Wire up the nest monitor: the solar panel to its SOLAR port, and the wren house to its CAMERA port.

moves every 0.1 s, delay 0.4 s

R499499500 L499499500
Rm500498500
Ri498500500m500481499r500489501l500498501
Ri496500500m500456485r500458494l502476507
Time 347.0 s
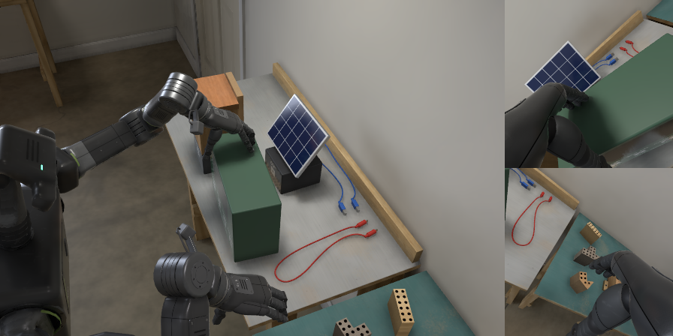C545 R495710360500600500596500528096t515488623i521606624m504606625r487607622l472604602e469707289 L482711471500600500404500472096t515512623i521394624m504394625r487393622l472396602e419718505

Ri495500500m502444462r502436467l506446496
Rm502457456r503448447l507438468
Ri498500500m502481468r502477454l504461454
Rr501496475l502488462
Rm500499494r500500493l500501485
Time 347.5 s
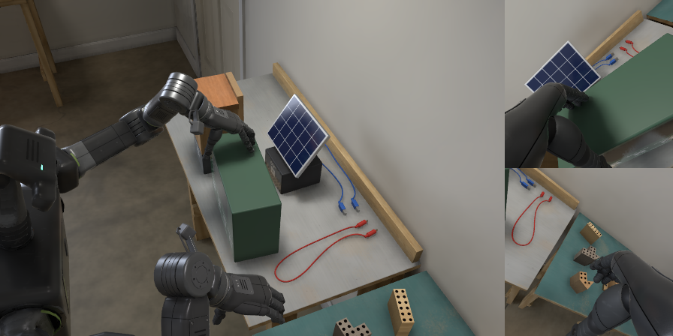C545 R495710360500600500596500528081t515488623i518606624m504563611r488564615l474579609e469707289 L482711471500600500404500472096t515512623i521394624m504394625r487393622l472396602e419718505

Rm500500495r500500498l501500495
R498496500r500500498 L498496500
R497489499500500499500e496489498 L497488499500500499500e498491498
R497480499l500500499e492478496 L497480499e496484495
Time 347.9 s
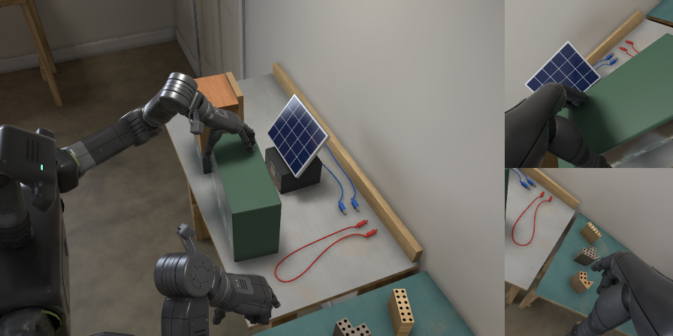C545 R495710360500600500596500528072t515488623i516605624m506543578r490540568l478539562e469707289 L482711471500600500404500472096t515512623i521394624m504394625r487393622l472396602e419718505

R497473499l500500499e490471496 L497473499e496477493
R498471500e492471499 L498471500e498476492
R500471500e493471500 L500471500e499476492
R500474501e493473499 L500475500e498477493
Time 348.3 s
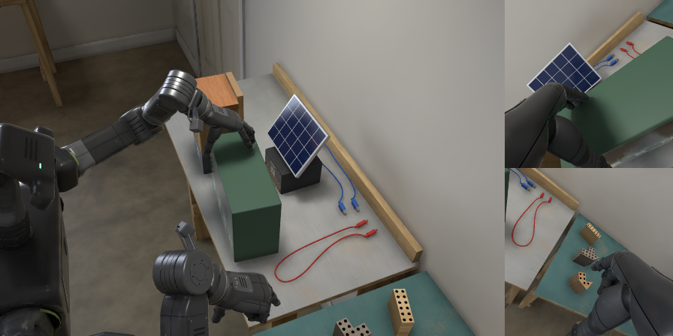C545 R494706360501600500596499528072t515488623i516605624m506544574r490540566l479539560e468703288 L482707471501600500404501472096t515512623i521394624m504394625r487393622l472396602e419714504

R500478501e493476498 L500478500e497479495
R499479500e494478498 L500479500e497480495
R499480500e494479498 L499480500e497482495
R499480500e494478499 L499480500e497482495
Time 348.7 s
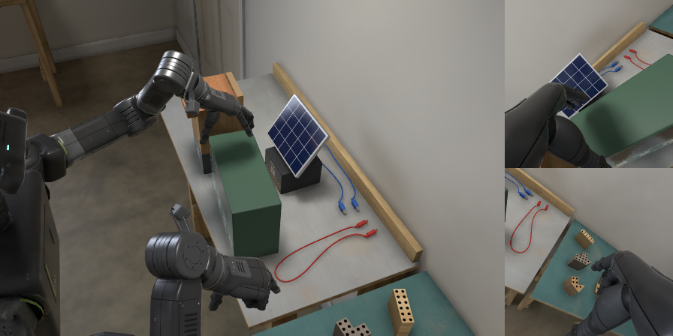C545 R494694360501600500596499528072t515488623i516605624m506544574r490540566l479539560e464690288 L481695471500600500404500472096t515512623i521394624m504394625r487393622l472396602e418704501

R500481500e494477498 L500481501e497482495
R500485500e494480497 L500486501e497486495
R500493500 L500494500500500501500
R500498501500500501500
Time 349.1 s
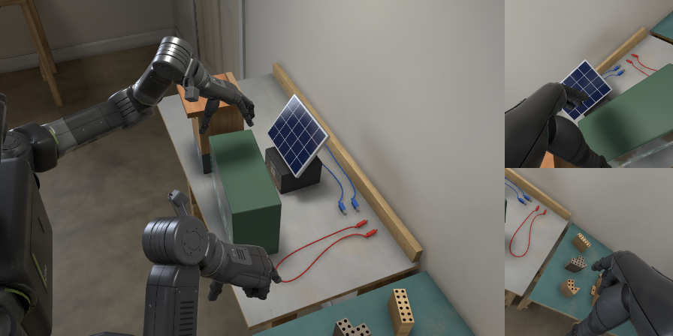C545 R494686360501600500596499528072t515488623i516605624m506544574r490540566l479539560e462681287 L482687471500600500404500472096t515512623i521394624m504394625r487393622l472396602e417696499

L499501500
R499497500
hold
hold
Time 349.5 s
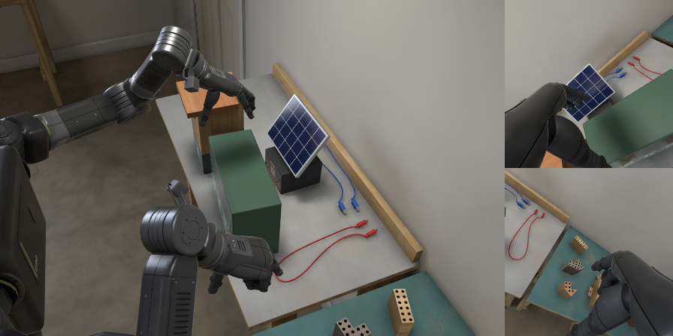C545 R495683360500600500596500528072t515488623i516605624m506544574r490540566l479539560e461676287 L482684471499600500404499472096t515512623i521394624m504394625r487393622l472396602e416692497

R499499502503501502500t500504501i500496501e499498499 L495498501
R500501505505502505500t500507502i500493502m500500499l500500499 L491498502501499499500e493498506
R501502508508503508500t500501500i500499500m501500500l501500500 L485500504e486496512
R501502511511503511500t500504500i499496500 L481501506501499499500e481494516
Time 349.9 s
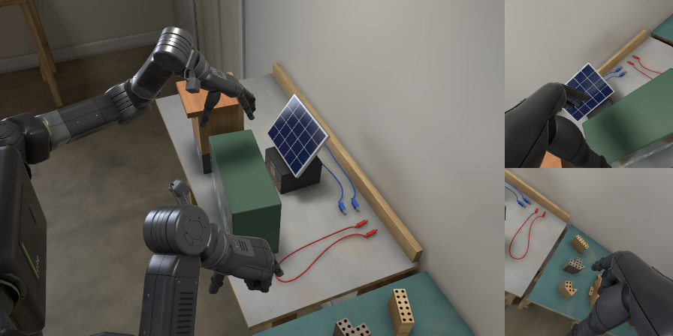C545 R495683360500600500596500528072t515488623i516605624m506544574r490540566l479539560e461676287 L482684471499600500404499472096t515512623i521394624m504394625r487393622l472396602e416692497

R501502512512503512500t500504501i500495501 L480501507501499499500e479493518
R501504512512503513500t500515503i500484503m500500498r500501498l500500498 L480500506501499499500e479491517
R501504511511504513500t500505500i500495500m499500500r500501500l499500500 L480500506501499500500e479490516
R502503511512504512500t500501499e500506501 L479499506502499500500e478489515
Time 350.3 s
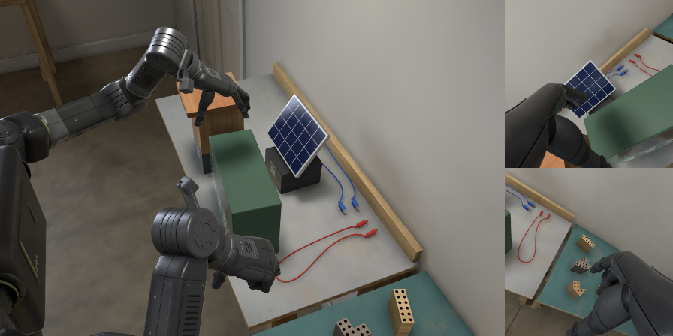C545 R495684364489599511597508525065t515492624i515601625m507544574r490540566l479539560e461677287 L477684473501600501404501471096t515512623i521394624m504394625r487393622l472396602e411691502

R502504512512504512500t500497498i500503498r500500501l500500501 L479500505e477489514
R501504512512504512500t500501499i500498499 L479500505501499499500e476489513
R500506512512504512500t500504500i500495500 L480500505501498499500e476489513
R501506512512504512500t500506500i500494500 L479499506e476488511
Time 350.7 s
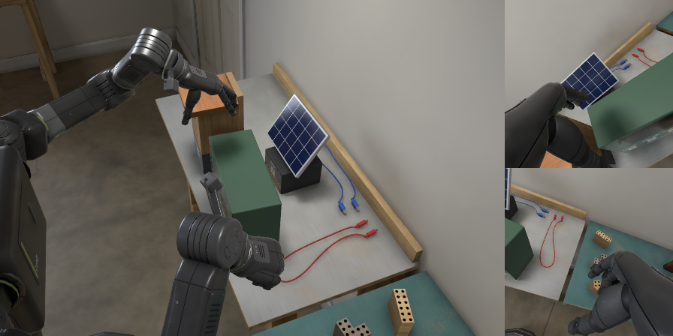C545 R495686369472592528595522522052t515501625i515591626m506544574r490541565l478539559e462680288 L469685475501600504405502469096t515512623i521394624m504394625r487393622l472396602e402687509

R501505512512504513500t500506500i500495500 L479499506501499500500e475488511
R500503512512504513500i500494500 L480499505501499499500e475488509
R500505512512504513500t500505500 L479500505502499499500
R500504512512503512500t500505500i500494500 L479498505501499499500
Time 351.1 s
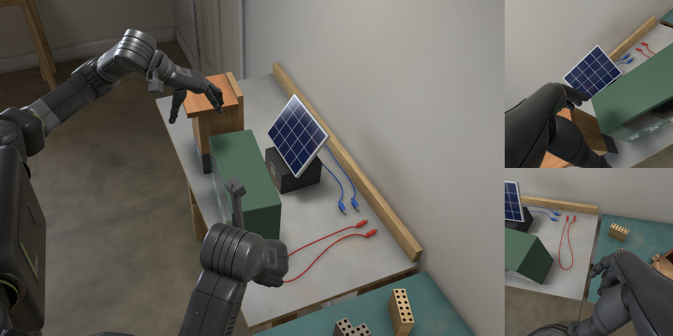C545 R496688376458577547591536522047t515504624i515587625m506544574r490541566l478539560e462685289 L460685478502600506406504467096t515512623i521394624m504394625r487393622l472396602e391683514

R500507512511503512500 L479500506501498500500
R500507512511504512500t500504500i500495500 L480501506501498500500
R500506511512504512500t500504500 L480501505502499500500
R500505510512504512500t500506500i500495500 L481500505502499500500
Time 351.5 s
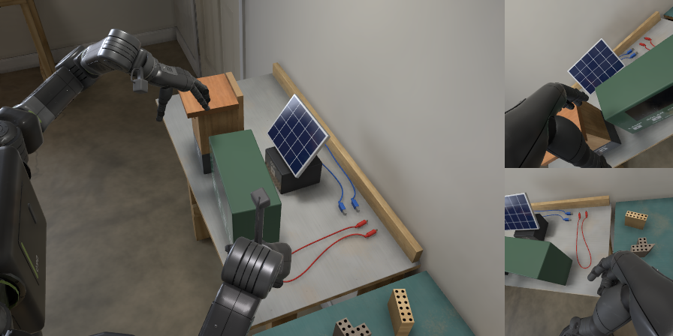C545 R496690382448559561584548525038t515510624i515581625m506544574r490541566l478539560e462690290 L452685481504600508406506466096t515512623i521394624m504394625r487393622l472396602e382680518

R500504507509503509500t500504500 L485500503
R499503505506502506500t500504500 L490500502
Rt500504500
Rt500502500i500498500 L498499500
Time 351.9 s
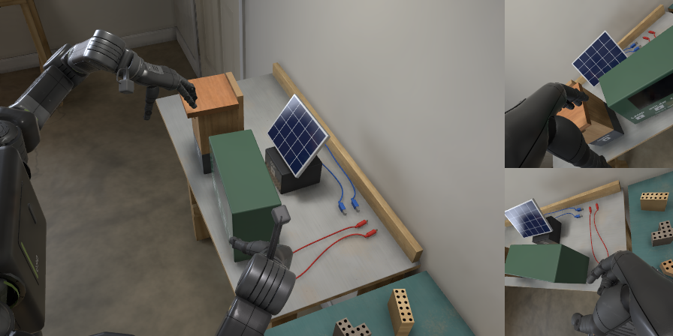C545 R496691386443541571577557529031t515514624i515576625m506544574r490541566l478539560e461697290 L445686483504599510407507464096t515512623i521394624m504394625r487393622l472396602e373680519

R500499499500500500500t501510498i501489498m500500498r500500498l501500498
Rt500501500i500499500m501500500r500499500l501500500
Rt500506499i500495499
Rt499497501i499505501m500500501r500500501l500500501
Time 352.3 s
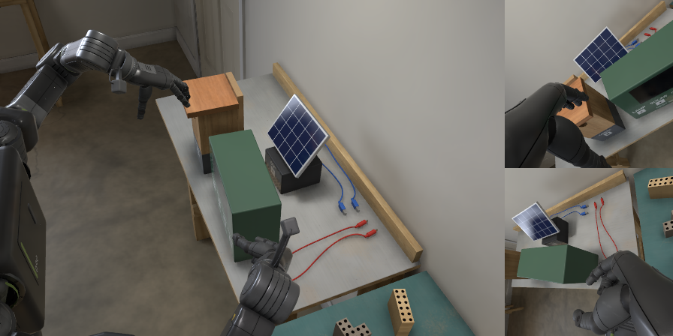C545 R496692388442534574575559531025t515518624i516574625m506544574r490541566l478539560e460699291 L442686484504599510407507464096t515512623i521394624m504394625r487393622l472396602e371679520

hold
R498498499 L499498499
hold
R498498499
hold
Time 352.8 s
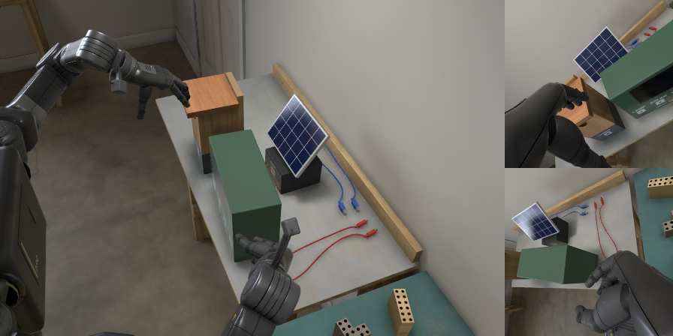C545 R496692388442534574574559530021t515522624i515571625m506543574r490540566l479539560e460699291 L442686484504599510407507464096t515512623i521394624m504394625r487393622l472396602e371679520

hold
hold
B503501500
B511505500
B522510500
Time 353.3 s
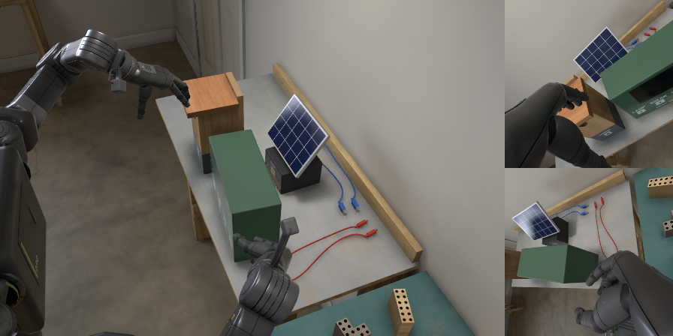C545 R496692388442534574575559530023t515520624i515573625m506543574r490540566l479539560e460699290 L442686483504599510407507464096t515512623i521394624m504394625r487393622l472396602e371679520

B534514500
B544518500
B552522500
B557524500
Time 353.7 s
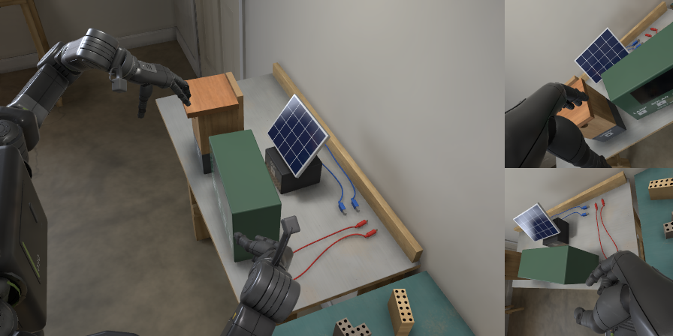C545 R498691390443534574575559531023t515520624i515573625m506543574r490540566l479539560e464699293 L445685485504599511407508464096t515512623i521394624m504394625r487393622l472396602e375679523

L499499501 B559525500
B558525500
B555524500
B551521500
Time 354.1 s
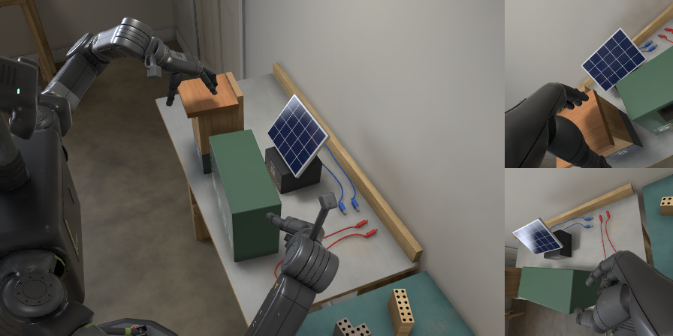C545 R518692405442534574575559530023t515520624i515573625m506543574r490540566l479539560e482699308 L464686501504599510407507464096t515512623i521394624m504394625r487393622l472396602e393679537

B543518500
B533514500
B522509500
B511504500
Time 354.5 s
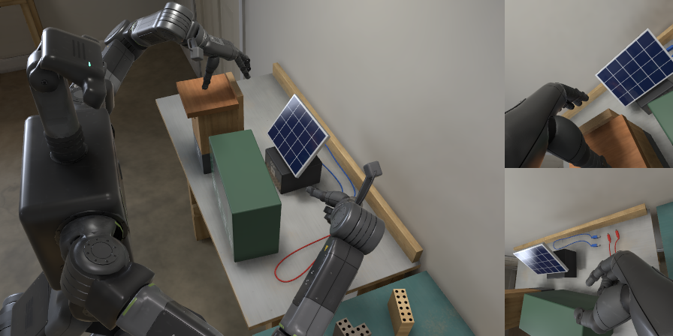C545 R538692423442534574574559530023t515520624i515573625m506543574r490540566l479539560e502699324 L485686518503599510407507464096t515512623i521394624m504394625r487393622l472396602e413679554

R497498497
hold
hold
hold
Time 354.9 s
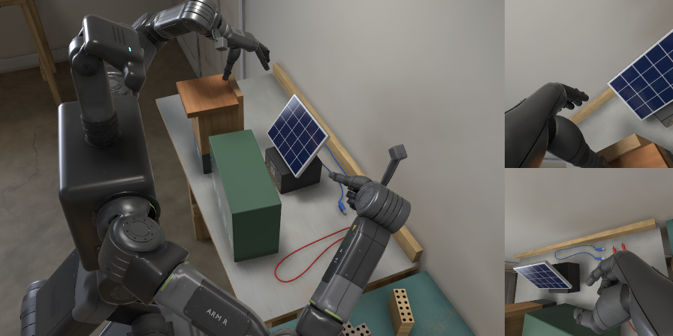C545 R547692429442534574574559530023t515520624i515573625m506543574r490540566l479539560e510699331 L493686525503599510407507464096t515512623i521394624m504394625r487393622l472396602e421679561

hold
hold
hold
hold
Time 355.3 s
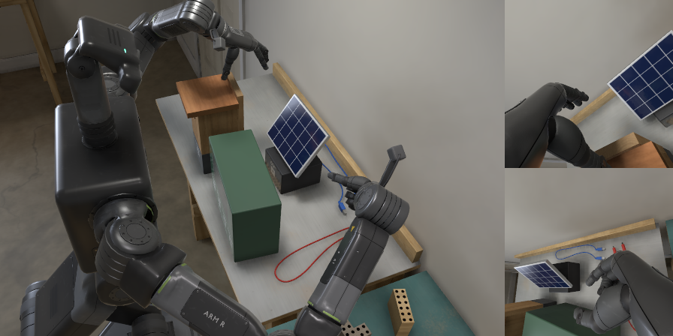C545 R546692429442534574575559531023t515520624i515573625m506543574r490540566l479539560e511699332 L493686524504599510407507464096t515512623i521394624m504394625r487393622l472396602e421679561

R498504505
R497511513
R496520523
R495525529
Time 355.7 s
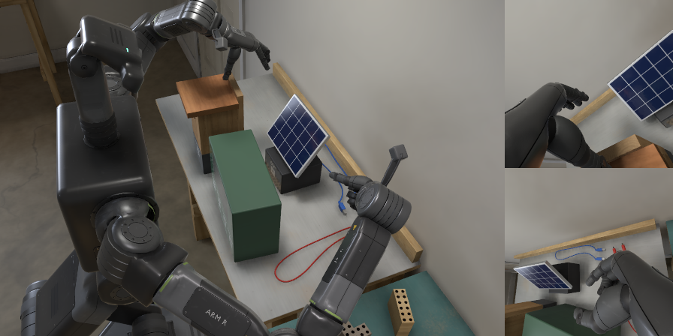C545 R547692429442534574574559531023t515520624i515573625m506543574r490540566l479539560e511699332 L493686525503599510407507464096t515512623i521394624m504394625r487393622l472396602e422679561

R495528531500500499500
R495527530
R494527529
R493527528501501499500
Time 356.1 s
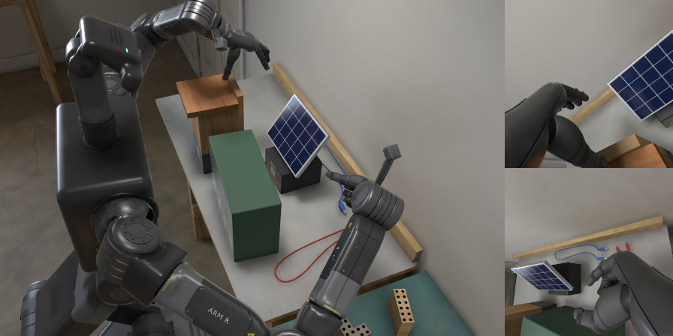C545 R545701439442534574574559531023t515520624i515573625m506543574r490540566l479539560e512702336 L493686525504599510407507464096t515512623i521394624m504394625r487393622l472396602e421679561

R493526528
R494527528
R493526529
R491526529500500499500
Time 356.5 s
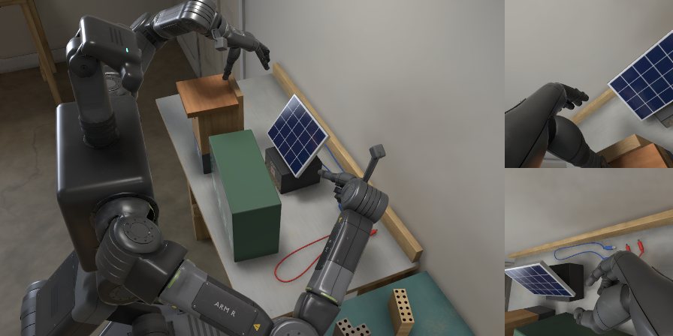C545 R543711450443535574575558531023t515520624i515573625m506543574r490540566l479539560e513708343 L493686525504599510407507464096t515512623i521394624m504394625r487393622l472396602e421679561

R487523528
R484519527
R485512521
R490506513
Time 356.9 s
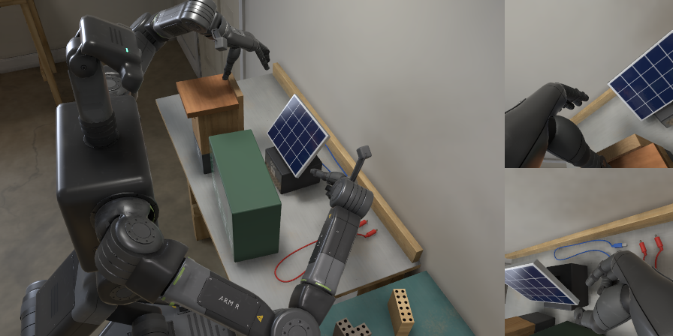C545 R541723463443535574576558531023t515520624i515573625m506543574r490540566l479539560e513714351 L493686525504599510407507464096t515512623i521394624m504394625r487393622l472396602e422679561

R495502505
hold
hold
hold
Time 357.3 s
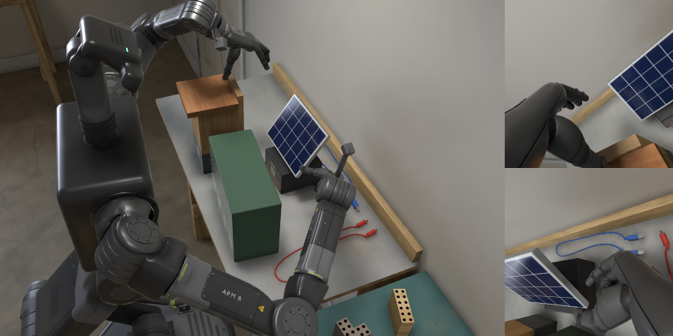C545 R535729472443535574576557531023t515520624i515573625m506543574r490540566l479539560e513717357 L493686525504599510407507464096t515512623i521394624m504394625r487393622l472396602e422679561

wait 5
R498500502t500501500
R495502507t500503500i500498500
R491504511t500507499i500495499
R489505513t500502500i500498500
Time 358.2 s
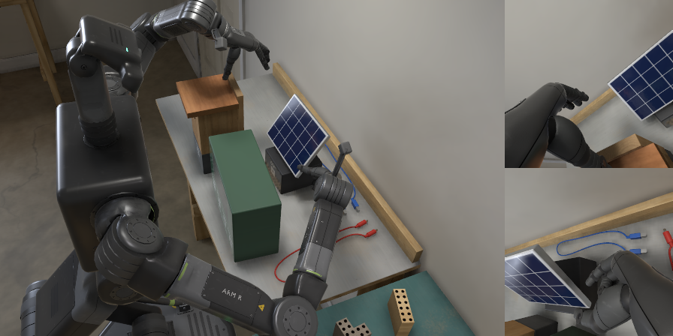C545 R535729473443535574576557531023t515520624i515573625m506543574r490540566l479539560e513718358 L493686525504599510407507464096t515512623i521394624m504394625r487393622l472396602e421679561

R491504511t500503500i500498500
R494502507t501511498i501489498m500500498r500500498l500500498
Rt500499500i499500500m500500501r500500501l500501500
Rt501509498i501491498m500500499r500500499l500500499
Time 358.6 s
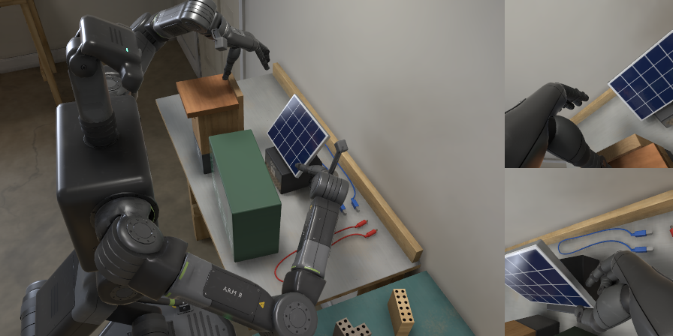C545 R532731477443535574576557531017t515525624i515570625m506543574r490540566l479539560e513719361 L493686525504599510407507464096t515512623i521394624m504394625r487393622l472396602e421679561

Rt499495501i499504501m500500502r500500501l500500501
Rt500501501i500498501m500500501
Rt499500501i499500501
Rt500503500i500497500
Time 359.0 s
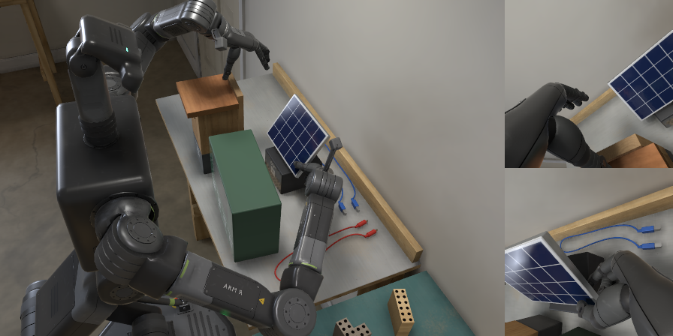C545 R531732479443535575576557531008t516530623i516564624m506543573r490540565l478539559e513719362 L493686525504599510407507464096t515512623i521394624m504394625r487393622l472396602e422679561

Rt500505500i500495500
hold
Rt500503500i500498500
Rt500504500i500501500
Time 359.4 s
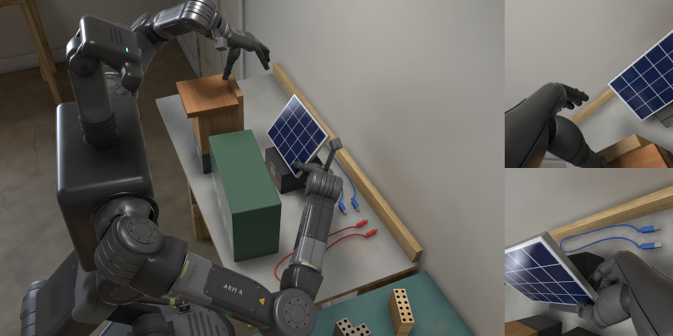C545 R531732479443535574576557531008t515530624i515564625m506543574r490540566l478539559e513719362 L493686525504599510407507464096t515512623i521394624m504394625r487393622l472396602e422679561

hold
Rt500504500
Rt500504500
hold
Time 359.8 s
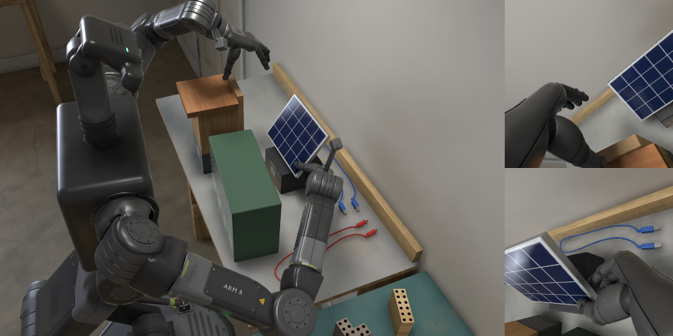C545 R531732479443535574576557531003t516535624i515563626m506543575r490540566l478539559e513719362 L493686525504599510407507464096t515512623i521394624m504394625r487393622l472396602e422679561

Rt499501500i500498500
Rt501509497i502488497m500500498r500500499l501500499
Rt502519492i504478492m500500497r500500497l501500497
Rt503527487i505472487m500500497
Rm500500497r500500497
Ri504473488m500500497r500500497l501500498
Rm500500497l501501498
Rm500500497r500500497l501501498
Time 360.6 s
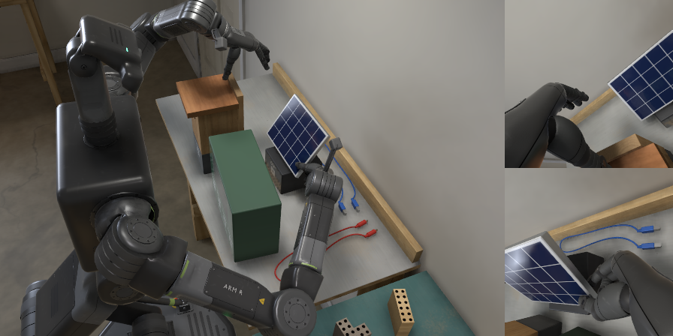C545 R531732479443535574576557531000t516540624i517561625m506543572r490540563l479539557e513719362 L493686525504599510407507464096t515512623i521394624m504394625r487393622l472396602e421679561

Rm500500497r500500497l500500498
hold
Rm500500497r500501497l500500498
R501499499
R502499499500499500500
R504499500m500501498r499501499l500501499
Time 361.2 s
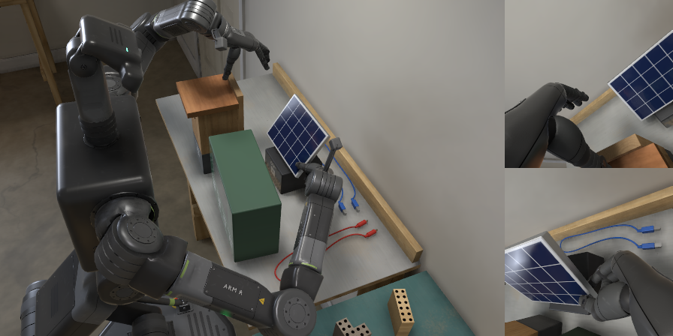C545 R531732479443535575576557531000t515540624i515561625m507544567r491540559l479539553e513719362 L493686525504599510407507464096t515512623i521394624m504394625r487393622l472396602e422679561

R506498500500498500500
R506498500
R505498500t504528487i504476489m500500499r500502499l500501499
R504498500
hold
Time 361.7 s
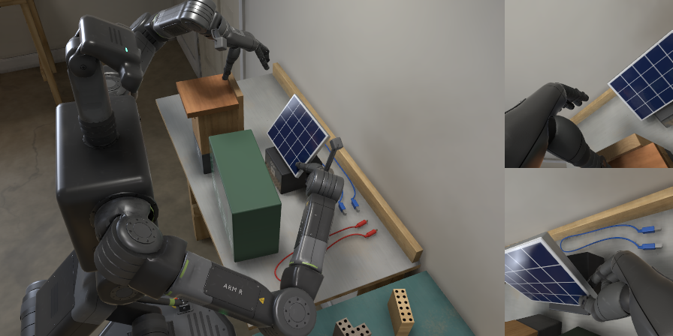C545 R531732479442535574575558532000t515538624i516559625m507544564r490541557l479540552e513719363 L493686525504599510407507464096t515512623i521394624m504394625r487393622l472396602e422679561

hold
hold
R503497502501499499500
R505497502501497499500t504529486i501476488
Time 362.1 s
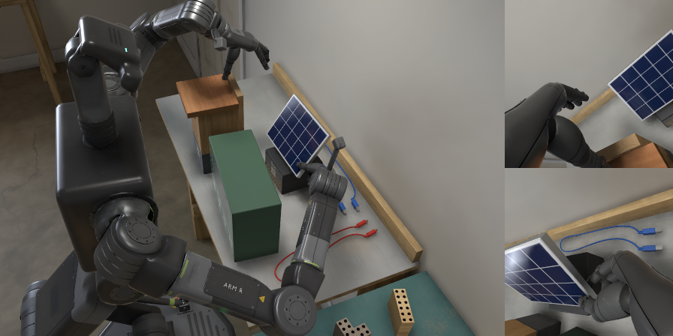C545 R532732479441535573575558532000t516538624i520559625m507545563r490543556l478542551e513719364 L493686525504599510407507464096t515512623i521394624m504394625r487393622l472396602e422679561

R507497503501496500500
R509497504501495500500t505528487i502476489
R510498504501494499500
R510498505501494499500i504478490
R510498505501494500500
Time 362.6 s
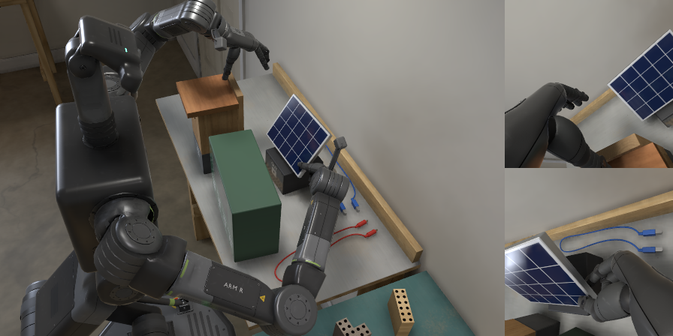C545 R533732480439535571574558535000t515538624i517559625m507545563r490543556l478542551e514718365 L493686525504599510407507464096t515512623i521394624m504394625r487393622l472396602e421679561

R509498506500494500500
R508498506500494500500
R507497506501494499500
R507497506501494499500
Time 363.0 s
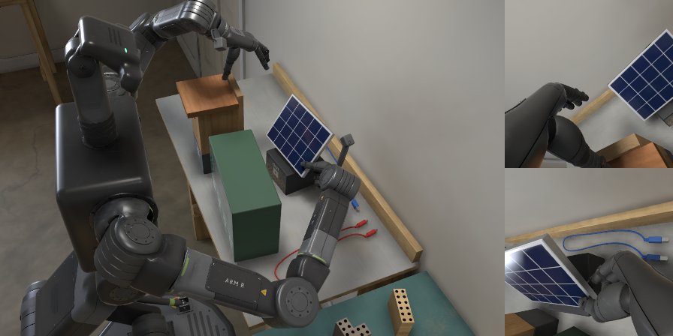C545 R536732480433535566571558541000t515537624i517558625m507545563r490543556l478542551e515717370 L493686524504599510407507464096t515512623i521394624m504394625r487393622l472396602e422679561

R508498506501494500500t507529486
R508498506501494500500
R507498506501495499500
R505498505500496499500
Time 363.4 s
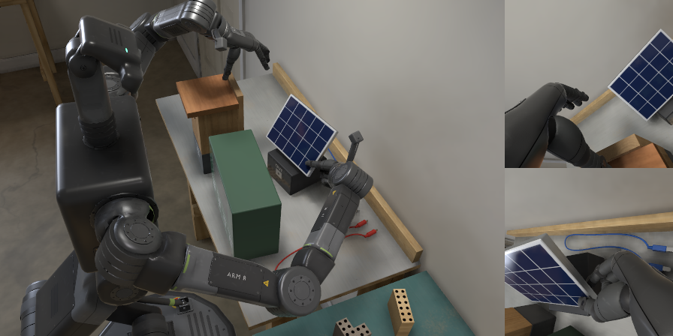C545 R539732482427535559566558548000t515537624i518558625m507545563r490543556l478542551e516715375 L493686525504599510407507464096t515512623i521394624m504394625r487393622l472396602e422679561

R503498504500497500500
hold
R501498503
hold
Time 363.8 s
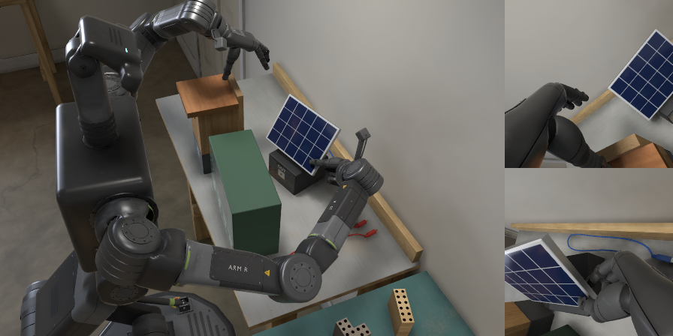C545 R542732483423535554563557553000t516537624i519558625m507545563r490543556l478542551e517712381 L493686525504599510407507464096t515512623i521394624m504394625r487393622l472396602e422679561

hold
Rt507530486
hold
R501498503501499500500
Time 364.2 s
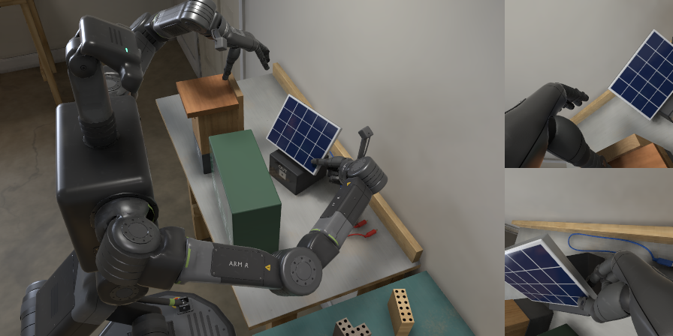C545 R542732483422535552561558554000t516537624i519558625m507545563r490543556l478542551e517711382 L493686525504599510407507464096t515512623i521394624m504394625r487393622l472396602e421679561

R503498503501498500500
R505498504501497499500
R506498504500497499500
R507498504500497500500
R506498503500498500500t508530486i501479491
R505498503501499500500
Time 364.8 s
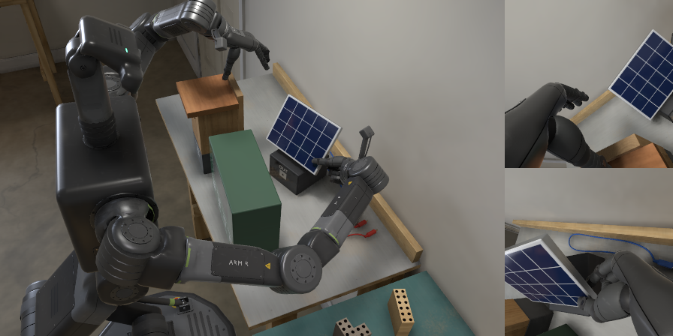C545 R543732483421535550560558555000t517537624i519558625m507545563r490543556l478542551e517710385 L493686525504599510407507464096t515512623i521394624m504394625r487393622l472396602e421679561

R503498502501499500500
hold
hold
R499497501t505524490i500482492
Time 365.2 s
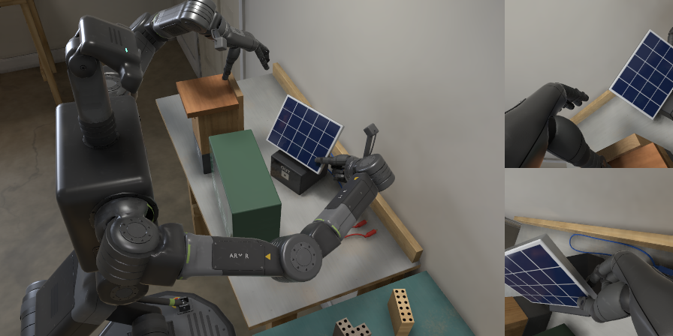C545 R545732484419535547558558557000t517537624i519558625m507545563r490543556l478542551e517708389 L493686525504599510407507464096t515512623i521394624m504394625r487393622l472396602e421679561

R498497500t502508497i500494498
Rt500499500i501500500
Rt501498500i502501500
Rt501498500i501502500
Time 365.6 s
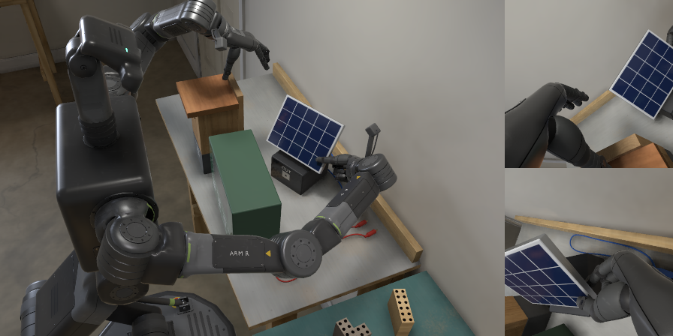C545 R546732485418535546557558558000t518537624i519558625m507545563r490543556l478542551e517707390 L493686525504599510407507464096t515512623i521394624m504394625r487393622l472396602e421679561

Rt501498500i500502500
Rt500493500i500506500m500500502r500499501l500499501
Rt499490500i498510500m500499506r500499502
Rr500498506l501498505
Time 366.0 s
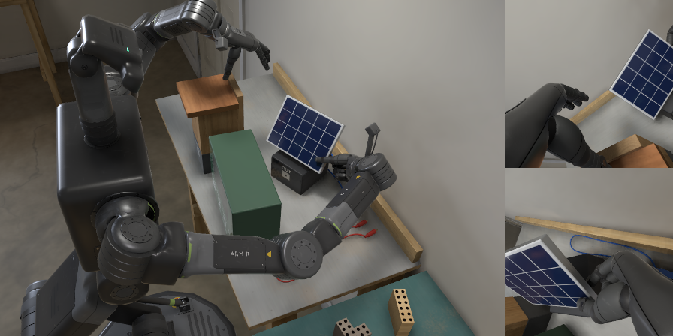C545 R545732485419535547558557558003t517535625i518560625m507545563r490543556l478542551e517708389 L493686525503599510407507464096t515512623i521394624m504394625r487393622l472396602e421679561

Rt499495500i498504500m500500506r500499504l501499504
Rt499498500i498500500m500500506r500497505
R503497497t499502500i498501500m500500506r500499506l500499505
R509494493t500508498i500496499m500500503r500500504l500499504
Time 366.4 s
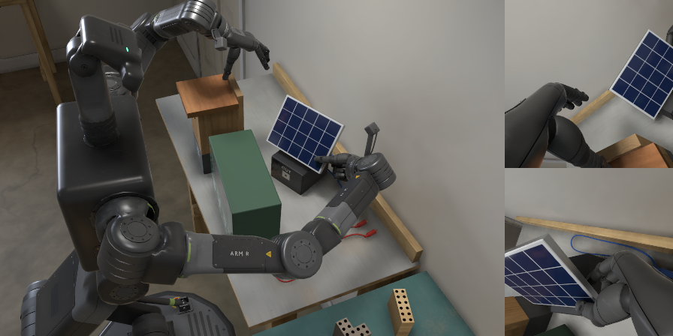C545 R545732485419534547558557558016t516526625i517569625m507544568r490542558l478540552e517708389 L493686525504599510407507464096t515512623i521394624m504394625r487393622l472396602e422679561

R516492486499501499500t500502500i500498500m500500501r500501503
R520493478497504498500t500504499i500496499
R521497471495508497500t500509498i501490498m500500498r500500498l500501498
R519501467494510496500t499498500i499500500m500500501r499500500l500500501
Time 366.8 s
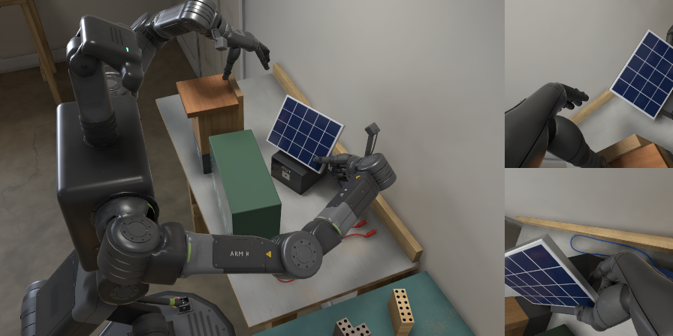C545 R546731484418534547558557558017t515525625i515570625m507543574r490539564l479539558e518707389 L493686525504599510407507464096t515512623i521394624m504394625r487393622l472396602e422679561

R516504466492512495500t500502500i500498500m499500500l501500500
R514506467491514494500t499493502i499505502m499500501r500500501l500500501
R511507471491514494500t500496501
R509508476491514494500
